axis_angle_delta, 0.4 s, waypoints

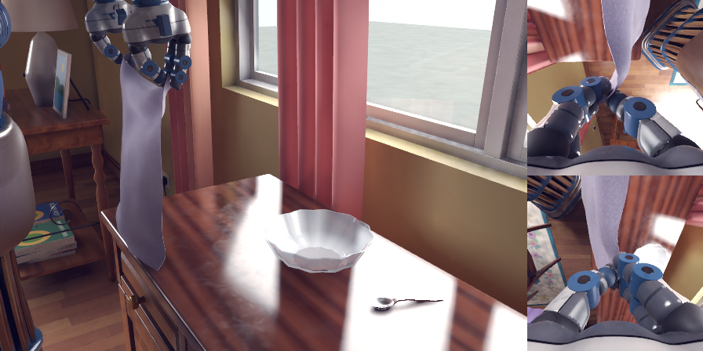R 132 -497 342, 9 -9 -99, 71 -70 13, 0, tips 0 -5 114, 15 7 119, -16 9 119. L 305 -324 342, 9 -8 -99, -70 70 -12, 0, tips 0 -1 112, 17 -13 116, -15 -33 116. Camera -658 -856 483, 91 22 -35, 23 -97 0

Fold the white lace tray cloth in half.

right position: 4.2 -4.1 -5.4; rotation: -0.65 -0.72 -0.23 3.6; thumb: 0.0 0.5 -0.3; index: 0.0 -0.5 -0.3; middle: 0.1 -0.5 -0.4
left position: 3.9 -4.0 -5.6; rotation: -0.70 -0.72 0.01 6.4; thumb: 0.0 -0.2 -0.1; index: -0.2 0.5 -0.2; middle: 0.0 0.0 0.0
